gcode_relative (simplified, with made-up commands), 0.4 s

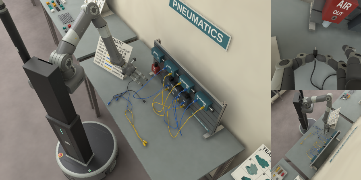R 496 -323 65, 34 -48 -81, -55 -80 24, 5, tips 0 -17 159, 30 94 177, 0 12 162, -30 94 176. Base. Camera -719 -960 1515, 57 31 -76, 46 -89 -2

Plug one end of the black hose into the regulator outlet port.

G91 G1 X-0.3 Y2.2 Z-44.2 A1.3 B2.8 C6.6 S0.0
